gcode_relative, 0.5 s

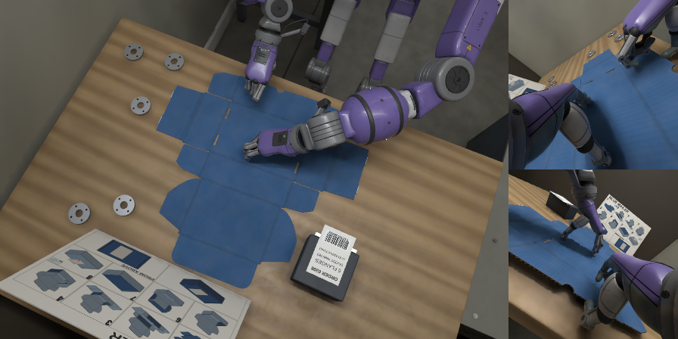R 450 -199 818, 21 1 -98, 98 4 21, 26, tips 19 18 107, 16 75 108, 6 44 74, -10 40 66. L 594 -111 815, 2 -2 -100, -28 96 -3, 96, tips 16 10 123, 21 -106 124, 4 -107 125, -12 -107 122. Base. Camera 930 -13 1792, -27 -12 -96, -38 92 -1

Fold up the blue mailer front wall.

T1 G91 G1 X2.5 Y-0.2 Z8.0 A0.0 B0.0 C0.0 S23.3
T1 M100 (thumb) 0.5 0.8 -1.0
T2 G91 G1 X0.0 Y0.0 Z0.0 A0.0 B0.0 C0.0 S86.4
